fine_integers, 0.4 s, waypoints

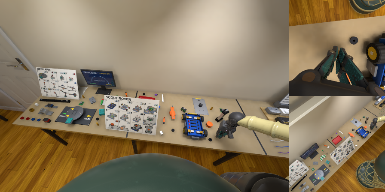R 397 -651 819, 0 0 -100, 64 77 0, 7. Base. Camera 129 -21 1672, 66 -12 -74, -18 -98 0
39722,-65105,81930,10693,29501,26,663,0,0,0

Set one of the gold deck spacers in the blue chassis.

39682,-64992,84509,10684,29503,30,0,1,1,1
